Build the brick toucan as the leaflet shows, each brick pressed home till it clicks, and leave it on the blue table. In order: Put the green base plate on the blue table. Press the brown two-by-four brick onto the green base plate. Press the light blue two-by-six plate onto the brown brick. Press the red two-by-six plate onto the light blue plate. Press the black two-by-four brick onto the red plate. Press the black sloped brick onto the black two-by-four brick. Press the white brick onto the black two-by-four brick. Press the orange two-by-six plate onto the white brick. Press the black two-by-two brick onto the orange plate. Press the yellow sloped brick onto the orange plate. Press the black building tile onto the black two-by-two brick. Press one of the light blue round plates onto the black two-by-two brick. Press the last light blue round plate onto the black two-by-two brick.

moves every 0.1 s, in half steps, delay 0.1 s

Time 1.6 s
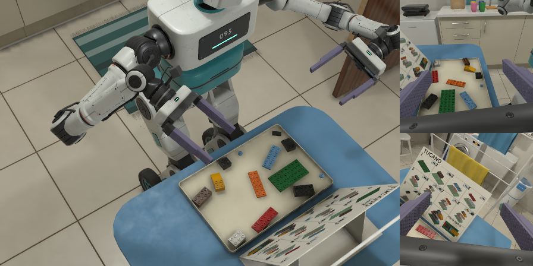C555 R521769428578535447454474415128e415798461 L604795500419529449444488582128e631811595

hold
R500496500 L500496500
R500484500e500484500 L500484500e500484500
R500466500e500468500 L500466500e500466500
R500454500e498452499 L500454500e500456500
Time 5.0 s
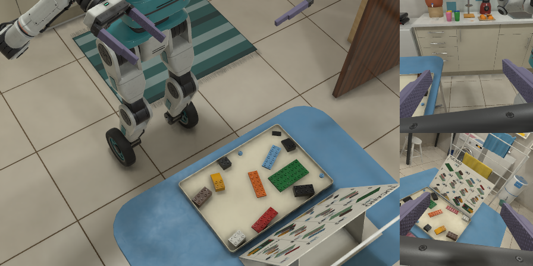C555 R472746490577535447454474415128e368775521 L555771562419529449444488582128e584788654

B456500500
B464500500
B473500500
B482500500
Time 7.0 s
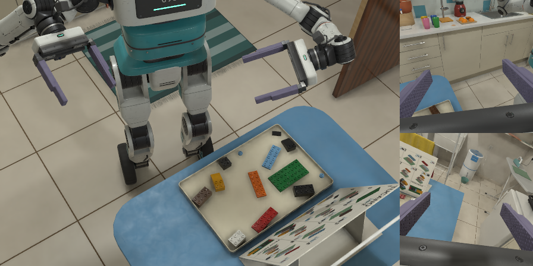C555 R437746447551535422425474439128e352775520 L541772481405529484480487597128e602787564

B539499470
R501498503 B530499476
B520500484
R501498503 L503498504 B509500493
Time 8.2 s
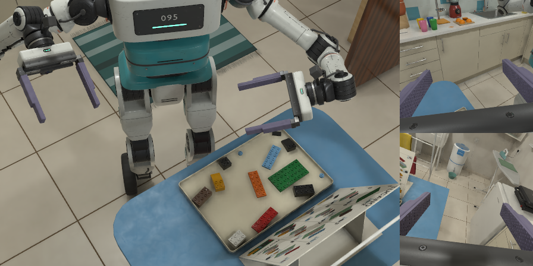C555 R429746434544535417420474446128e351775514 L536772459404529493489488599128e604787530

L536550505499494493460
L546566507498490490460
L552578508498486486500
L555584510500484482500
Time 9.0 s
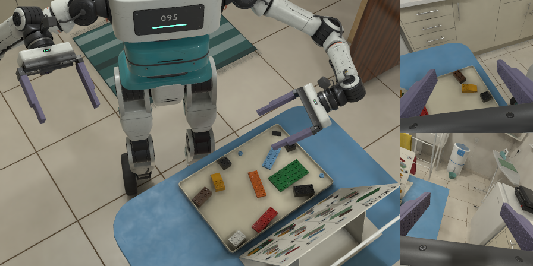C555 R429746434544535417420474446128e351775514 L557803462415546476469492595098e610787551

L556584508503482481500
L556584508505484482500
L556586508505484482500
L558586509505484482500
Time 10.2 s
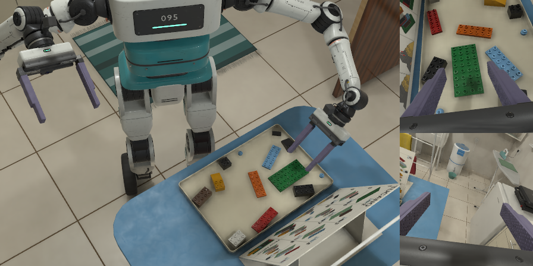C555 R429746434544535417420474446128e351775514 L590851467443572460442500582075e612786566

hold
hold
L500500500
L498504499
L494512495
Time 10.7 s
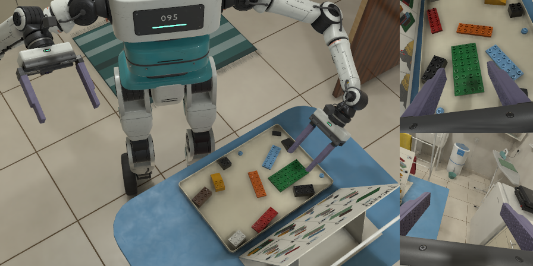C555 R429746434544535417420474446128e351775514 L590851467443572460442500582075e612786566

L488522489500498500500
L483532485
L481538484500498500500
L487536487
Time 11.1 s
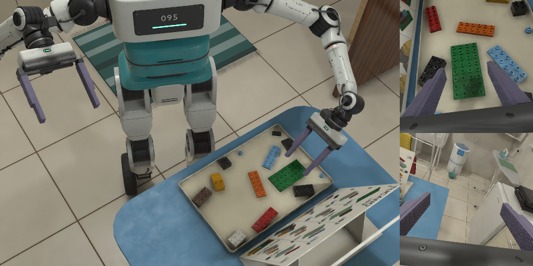C555 R429746434544535417420474446128e351775514 L587856465444572459441500581075e610790564

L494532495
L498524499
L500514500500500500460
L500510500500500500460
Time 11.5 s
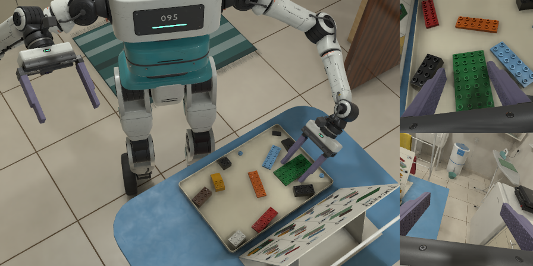C555 R429746434544535417420474446128e351775514 L585862463444572459441500581075e608794562

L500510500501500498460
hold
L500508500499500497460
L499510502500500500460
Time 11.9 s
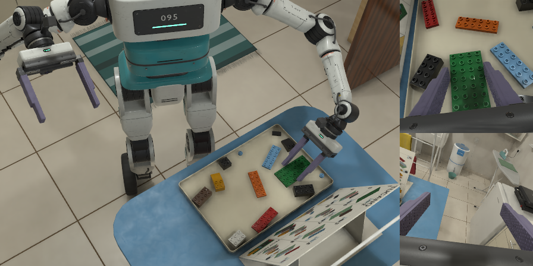C555 R429746435544535417420474447128e351775514 L585862463443572459441500581056e608794561

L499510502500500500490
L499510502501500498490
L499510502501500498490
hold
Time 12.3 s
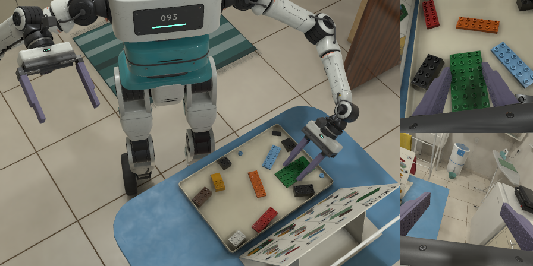C555 R429746435544535417420474446128e351775514 L585862463443572459441500581056e608794561

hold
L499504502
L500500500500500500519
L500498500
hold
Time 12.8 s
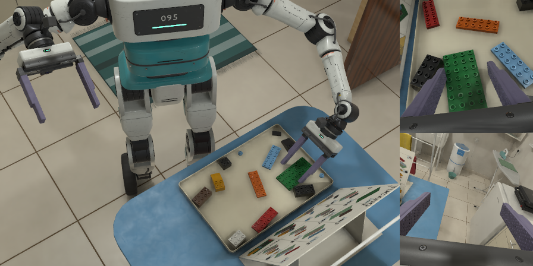C555 R429746434544535417420474446128e351775514 L585862463443571459441500581075e608794562

hold
L502498501
L502488501
L502476501
L511466510
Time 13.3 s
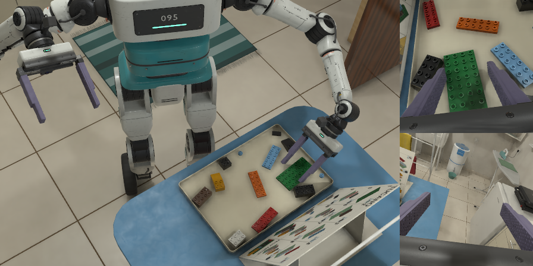C555 R429746434544535417420474446128e351775514 L586861463443572459441500581075e608794562

L524462519
L537468525
L541478530500500500500
L534486526
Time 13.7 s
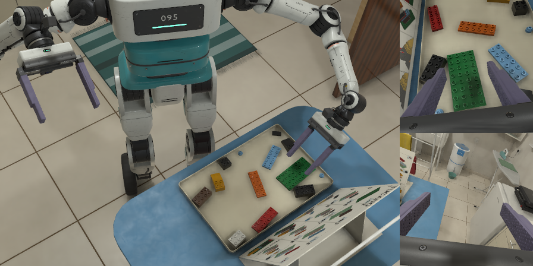C555 R429746434544535417420474446128e351775514 L590853467444572459441500581075e611787565

L524492519
L513496509
hold
hold
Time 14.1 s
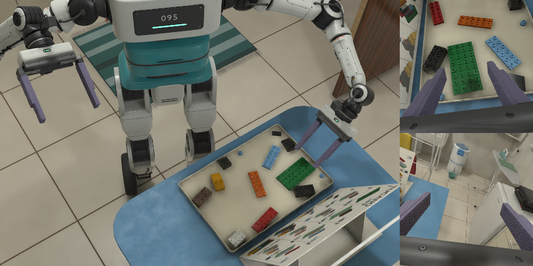C555 R429746434544535417420474446128e351775514 L596851471444572459441500581075e612784568

hold
hold
L492508494500498500500
L485516486501496498500
L477526475501492498500
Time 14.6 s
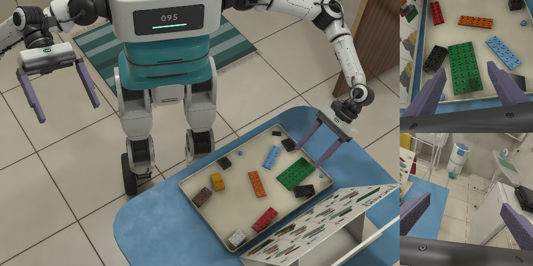C555 R429746434544535417420474446128e351775514 L596852470444572458440500580075e612784568

L471532469500490500500
L472536472500492500500
L480536478
L490530488500498500500
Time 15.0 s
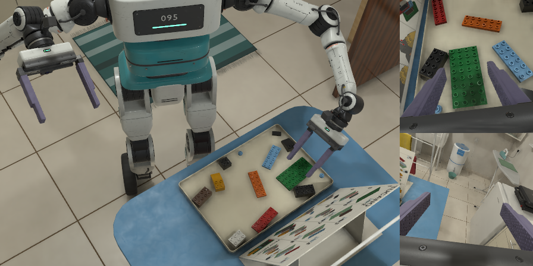C555 R429746434544535417420474446128e351775514 L590858465447572456436500577075e610790565

L497524496500498500460
L500512500498500499460
L500504500500500500460
hold
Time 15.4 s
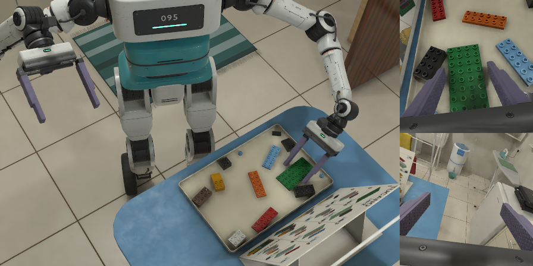C555 R429746434544535417420474446128e351775514 L588864463447572455435500576075e608793564

L500500500500500500490
L499500502500500500490
L500500500500500500490
L500500500
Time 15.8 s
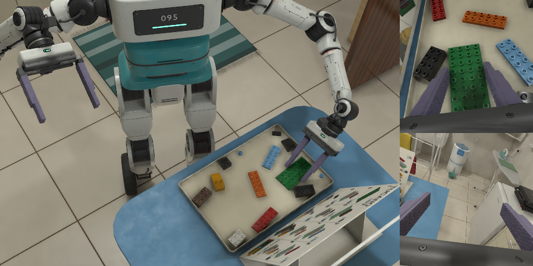C555 R429746434544535417420474446128e351775514 L588864463447572455435500576062e608793564

hold
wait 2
L498482499
L493464496
L466458487500502500500
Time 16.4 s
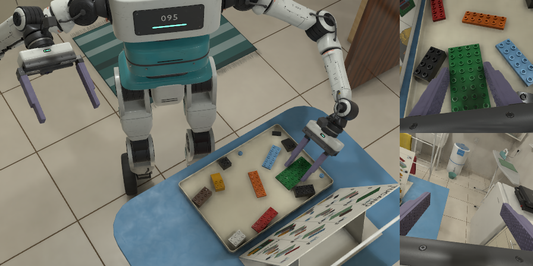C555 R429746434544535417420474446128e351775514 L588862463447572455435500576062e609792564

L436460476500504500500
L414472470500508500500
L405484465499512502500
L402494464499514502500
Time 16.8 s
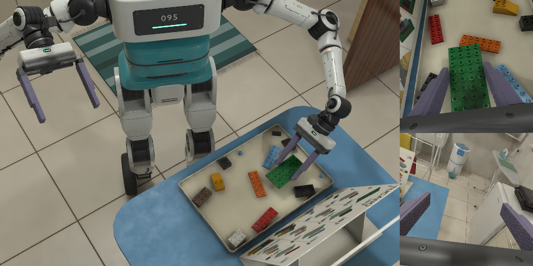C555 R429746434544535417420474447128e351775514 L576854459446572457438500578062e609791561

L399498465500514500500
L399498465500514500500
L401498465500514500500
L401500465500514500500
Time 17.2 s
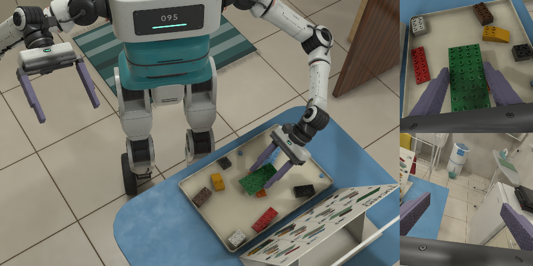C555 R429746434544535417420474447128e351774514 L554853451441572463446500584062e604799550

L402500464499514502500
L402498464499514502500
L401498465498514499500
L401498465498514499500e443520435
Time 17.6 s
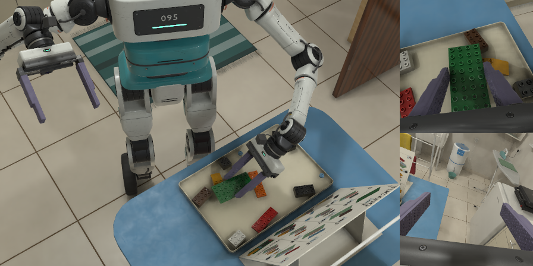C555 R429746434544535417420474447128e351774514 L532853443437572470456499590062e595805535

L403498466500514500500e439516435
L403500466500514500500
L402500464500514500500
L402502464500512500500
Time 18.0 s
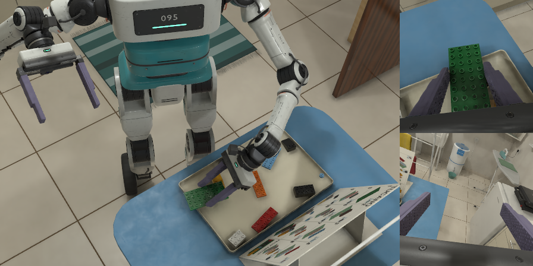C555 R429746434544535417420474447128e351774514 L510853435434572477467499594062e582808521

L404508465498512499500
L411522468498510499500
L422534472
L453542483
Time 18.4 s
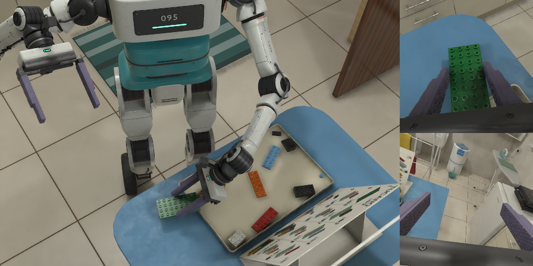C555 R429746434544535417420474447128e350774514 L489856428433572484476499597062e565806507

L481542493
L498534499
L500522500
L500512500
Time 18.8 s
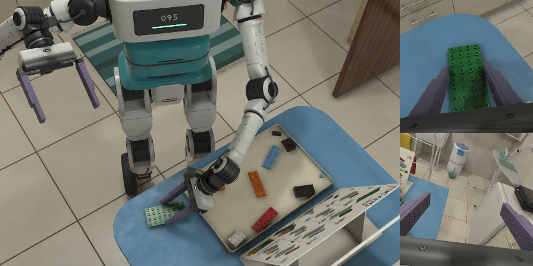C555 R429746434544535417420474447128e351775514 L482864425433572484476499597062e557807505

L502506501500502500500
hold
hold
L501506503
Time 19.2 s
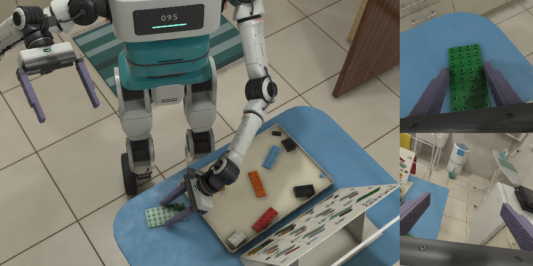C555 R429746434544535417420474446128e351775514 L482865425432572484477500597062e557807505

L499506502501500498515
L499506502501500498514
hold
hold
R500502500500500500460 L499502506
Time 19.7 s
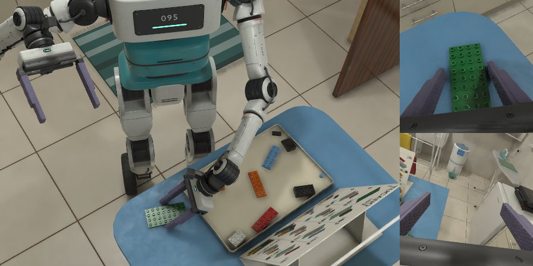C555 R429746434544535417420474446128e351775514 L482865425433572484476500597077e557807505

R505514498500500500460 L510494507
R511532496500498500460 L522482509500500500468
R520554492504490500500 L542468515499494502500
R527574491509482500460 L554464523499486502500e561516542
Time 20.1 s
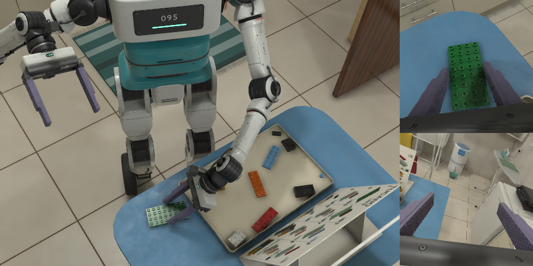C555 R431751434545535418421474445105e352778514 L485862427433572483476500597063e559807506

R532584489509474500500 L554472525502476501500
R532588489511470501500 L549478527501468503500
R530590489513468502500 L546482528499466502500
R532590489513468505500 L548486529499466502500
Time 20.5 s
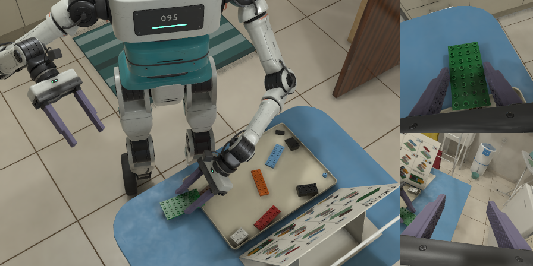C555 R438770431560541432434479428076e356791516 L497856432437572470457500590062e573811517

R532590489513468505500 L548488529498466504500
R532588489511466505500 L547488531498466504500
R532590489511466505500 L544490529501466503500
R532592489512468506500 L540492527502470501500
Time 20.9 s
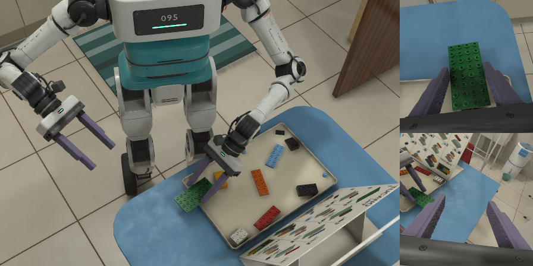C555 R446792429575550457458485410076e361797513 L509853440448570452432500573062e585814535

R532592489512468508500e538524461 L536494523500478500500
R532590489509468509500e545524456 L529494519500488500500
R534592490509468509500e548520455 L515498510500496500500
R532594489509468509500e551516452
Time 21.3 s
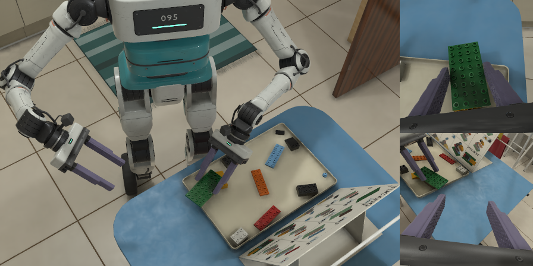C555 R452810426580556478480490403076e368801506 L515852444453570446424500566062e588814541

R532594489508468511500e556512448 L500500500500500500500
R532592489507468513500e561508446
R532592489507470513500
R532594489505470512500
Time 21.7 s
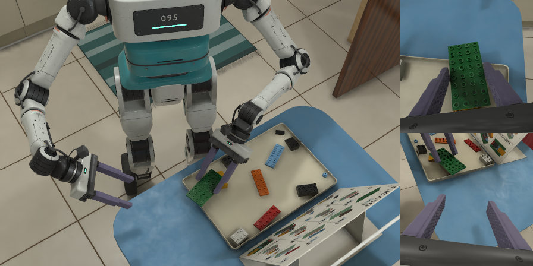C555 R460831424578563502505496400076e381804494 L515852444453570446424500565062e588814542

R532590489504474511500
R528582489502482510500
R520564492501490507500
R512542495
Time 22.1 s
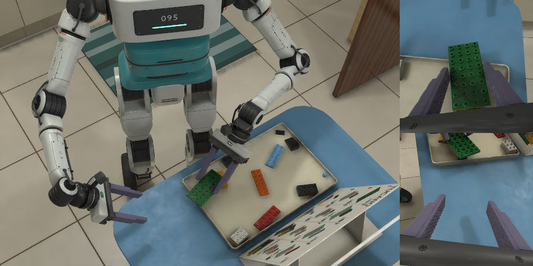C555 R466849422572567518524500403076e396803483 L515852444453570446424500565062e588814542

R506520496
hold
hold
R498500499
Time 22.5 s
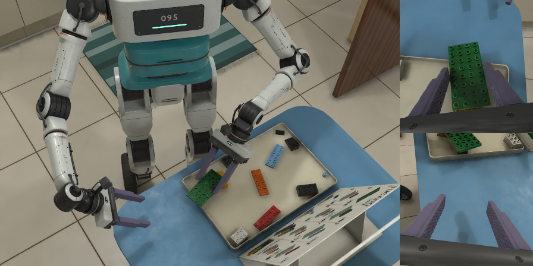C555 R468853422571568518524500403076e399803482 L515852444453570446424500566062e588814542

L498500499
L488500492500502500500
L478502486500508500500
L467502481500516500500
L462500478500522500500
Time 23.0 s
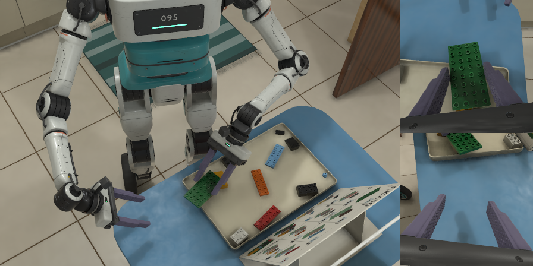C555 R468853422571568517524500403076e399803482 L512852442452570447426500567062e587814539

L461500476501526498500
L461500476501528498500
L458500477500528500500
L458502477500528500500
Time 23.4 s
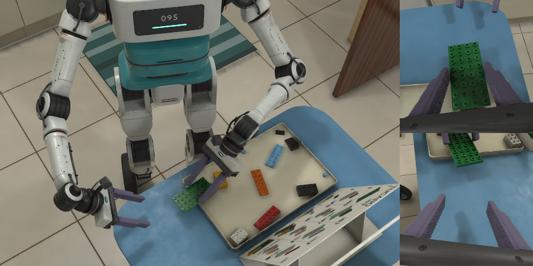C555 R468853422571568517524500403076e399803482 L504852437443571458440500580062e582813528

L461502476501528498500
L461504476501528498500
L461506476499526497500
L460510477499526497500
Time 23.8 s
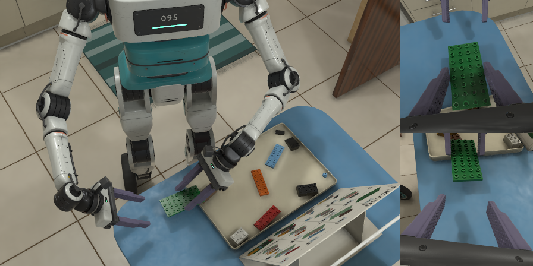C555 R468853422571568517524500403076e399803482 L495853432436571472459500591062e575810516

L458520477500524500500
L461528476500518500500
L472534484499510497500
L488534492
